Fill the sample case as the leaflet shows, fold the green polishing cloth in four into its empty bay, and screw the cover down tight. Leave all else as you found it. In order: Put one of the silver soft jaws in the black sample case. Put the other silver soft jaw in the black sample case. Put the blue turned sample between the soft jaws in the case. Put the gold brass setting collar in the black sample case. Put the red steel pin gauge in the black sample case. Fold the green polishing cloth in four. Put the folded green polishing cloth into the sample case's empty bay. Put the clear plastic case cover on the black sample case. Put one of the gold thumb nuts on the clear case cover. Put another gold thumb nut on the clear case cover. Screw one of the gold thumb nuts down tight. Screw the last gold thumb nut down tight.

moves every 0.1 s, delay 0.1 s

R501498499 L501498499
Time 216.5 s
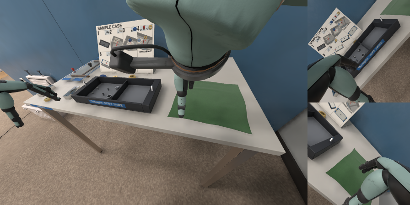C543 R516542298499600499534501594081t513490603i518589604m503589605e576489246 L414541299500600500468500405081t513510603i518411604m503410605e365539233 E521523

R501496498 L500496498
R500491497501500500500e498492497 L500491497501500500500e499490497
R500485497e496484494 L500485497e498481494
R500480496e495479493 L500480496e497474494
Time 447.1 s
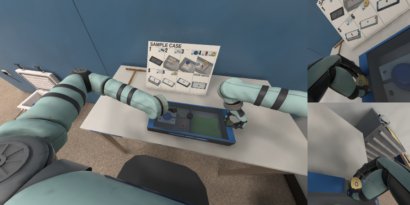C554 R594619307499600502571502430022t513521604i518555605m503556606e619550270 L500618326500600499523500403022t513479604i518445605m503443606e434562323 E514549

R500498499500506500500 L499498498500506500500t501481494
R499497499500514500500t501513497 L499498498500514500500
R499497499500518500500i500492497 L499498498500518499500
R499498499500519500500t502514497 L499498498500519499500
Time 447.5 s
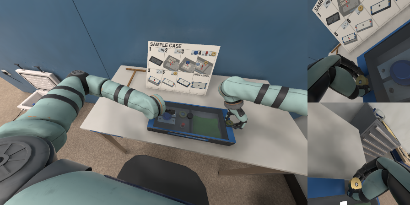C554 R594619307499600502561502421023t512520604i518555606m503556606e619549271 L500618326499600499510499401021t514478604i518445605m503443606e431564322 E514549

R499498499500519500500t503516496i499490497 L498499498500519500500
R499497499500519500500t503513497i499492498 L498499498500519500500
R499498499500519500500 L499498498500520499500
R499498499500519500500i499491497 L498499498500520499500
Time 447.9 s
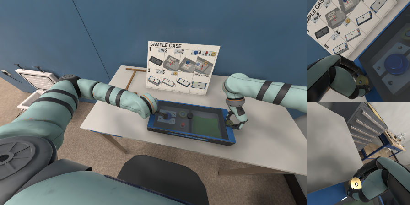C554 R594619307500600501535502406023t512520604i518556605m503556606e618548271 L499618326499600499481499402021t514478604i518445605m503443606e422566320 E514549

R499498499500519500500t502515496i499489497 L498499498500519500500
R500498499500519500500t502516495m501493497 L499499499500519500500
R500498499500518500500t501515496 L498499499500520499500
R499498499500518500500t501513497i500491497m501494498 L498499498500520499500
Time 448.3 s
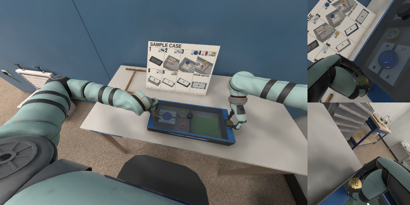C554 R594619307500600501506501400023t512521604i517556605m503556606e619547271 L499618326499600499453499412021t514478604i518445605m503444605e415565317 E514549

R499498498500519500500t502515496i500489497m500493498 L498499498500519500500t498481494
R499498498500519500500t502517495i500488496m500492497 L498498499500519500500
R499498499500519500500t502516496i499490497m500493498 L498498499500519499500
R499498499500519500500t502513497i499492498m501494498 L497499499500519499500
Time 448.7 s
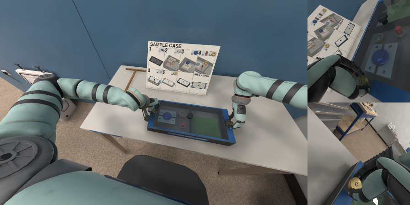C554 R593619307501600501477501403022t512520604i518555605m503556606e620547269 L499618325500600500429499429021t514478604i518445605m503444606e409562315 E514549

R499498499500519500500 L497499499500520500500
R499498499500519500500t502515496i499490497m501493497 L498499500500520500500
R499498499500519500500t503518495i499488496 L498499500500519500500
R499498499500519500500t503519495i499487496m500492497 L498499500500519500500
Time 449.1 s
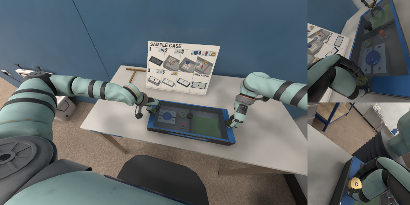C554 R593619308501600500450501414023t512520604i518555605m504556606e623547266 L498618325500600500412500453021t513478604i518445605m503443606e406558314 E514549

R499498499500519500500t502515496i500490497m500494498 L498499500500519500500
R499498499500519500500t502514496 L498499501500519500500
R499498499500519500500t502515496e505497492 L499499501500519500500
R499499499500519500500t502513496i499491497 L498499501500519500500
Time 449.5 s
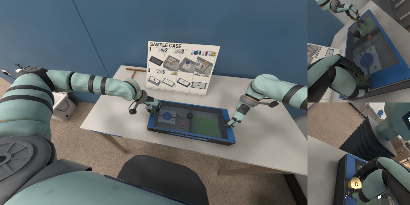C553 R593619308501600500427501432023t513520604i518555605m503556606e625547262 L498618326500600500402500481021t513478604i518445605m503444606e406554315 E514549

R499498499501519500500t502516496i499490497 L498498501500520500500
R499498498501519500500t502518495i499489496m501493497 L499498501500520500500
R499498499500519501500t502519494i499488496m501492497 L499498501500519500500
R500498499500518501500 L499499501500519500500
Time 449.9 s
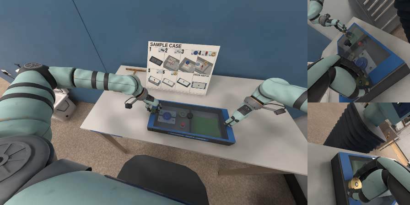C553 R593619308501600500410501457022t512520604i518555605m503556606e628546256 L498618326500600500401500510021t513479604i518445605m503444606e407552316 E514549

R500498498500518500500m500493497 L499499501500519500500
R500498498500519500500t503517495i499489496 L499498501500519499500
R500498499500519500500t504519495i499488496m500492497 L499498502500519500500
R499499499500519500500e504493488 L500498502500520500500
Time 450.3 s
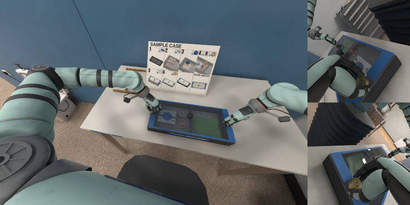C553 R593619308501600500401501484022t512521604i518555605m503556606e631545250 L497618326500600499408500538021t514479604i518445605m503444606e410555317 E514549

R499498499500519500500 L500498502500520500500
R499498499500519500500 L500498501500519500500t497481494
R499498500500519501500 L500499501501519500500
R499498499500519501500 L500498501501519500500
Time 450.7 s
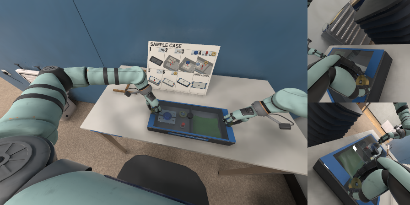C554 R593619309501600499401501514022t512521604i518555605m503556605e633542245 L497618327500600499423501564021t514479604i518445605m503444606e416557319 E514549

R500497499500519500500t503518494i499489496 L501498501500519500500e517499507
R500497499500519500500t503517495 L501499502500519500500
R500498499500519500500t503519494i499488496m501492497 L501499501500520500500
R500498499500519500500 L501498501501520500500
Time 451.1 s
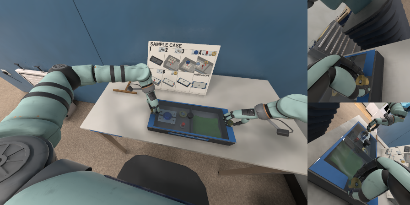C554 R594619309500600499409501542022t513521604i518555605m503556606e634540239 L497617327500600499445501583021t514479604i518445605m503444606e422557322 E514549

R499498499500519500500 L501498501501519500500
R499498499500519500500e499489496 L501498501500519500500
R499498499500518500500 L502498501500519500500
R500498499500519500500 L502498500501519500500
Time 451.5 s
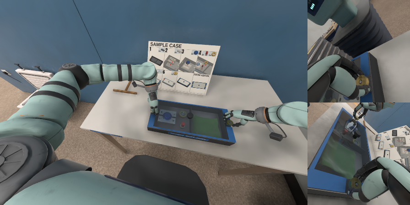C553 R594619309500600499426501567022t513521604i517555605m503556606e635537236 L497618327500600499471501596022t514479604i518445605m503444606e429558324 E514549

R500498499500519500500 L501498500501520500500t496481494
R499498499500519500500 L502498500500520500500
R499498498500519500500t501517495 L502498500500519500500
R499498498500518500500i499488497 L502498500500519500500
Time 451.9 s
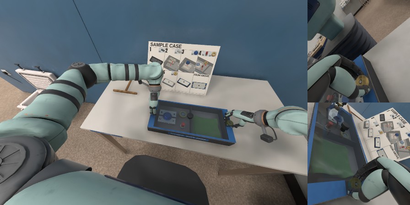C553 R594619309499600499448501586022t513521604i517555605m503556606e634533235 L498618328500600499501501600022t513479604i518445605m503444606e436558325 E514549

R499498499500518500500t502518495 L502498500501519500500
R500498499500519500500i500488496 L502498500501519500500
R500498499500520500500 L502499499500520500500
R500498499500520499500 L503499499500520500500
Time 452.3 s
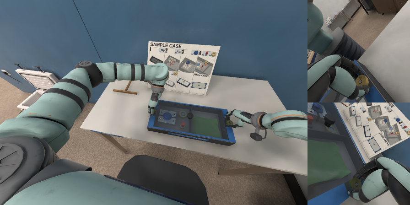C554 R594619309498600499475501597022t512521604i518555605m503556606e635534233 L498618328500600499529501596022t512478604i518445605m503443606e442557326 E514549

R500498499500519499500 L503498499500519500500
R500498499500519500500 L502498499500519500500
R500498499500519500500 L502498499500520499500
R500498499500519499500 L503497499501520499500
